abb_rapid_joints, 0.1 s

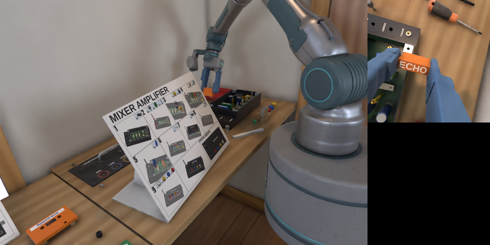R joints 31 45 83 24 69 47, 576 -215 920, -1 45 -89, 100 1 -1, 48. Torso joints 160. Base. Camera -46 691 1282, 58 -69 -43, -78 -62 -7
MoveAbsJ [30.8,45.2,82.8,24.0,68.7,46.8], vmax, fine, tool0;
g_MoveTo 48.4;
Set_torso [159.8];
Set_base [0.0,0.0,0.0];

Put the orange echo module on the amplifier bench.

MoveAbsJ [30.1,53.8,75.2,34.9,76.7,43.7], vmax, fine, tool0;
g_MoveTo 38.6;
Set_base [-0.1,0.0,0.0];
